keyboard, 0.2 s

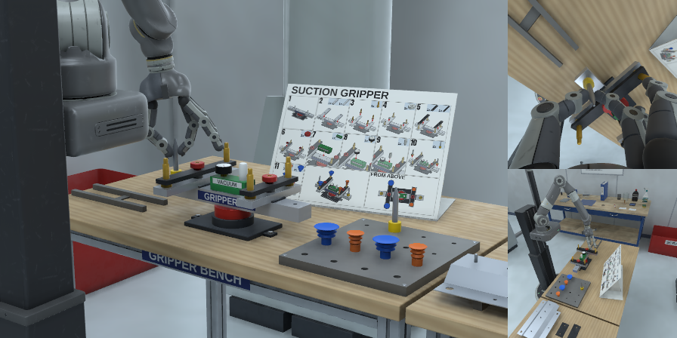R -178 398 1860, 15 99 1, 98 -15 11, 6, tips 0 -17 175, 30 95 176, 0 12 178, -30 95 177. Base. Camera 555, 0 24 97, 100 1 0

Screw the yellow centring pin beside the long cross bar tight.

> e25 x6
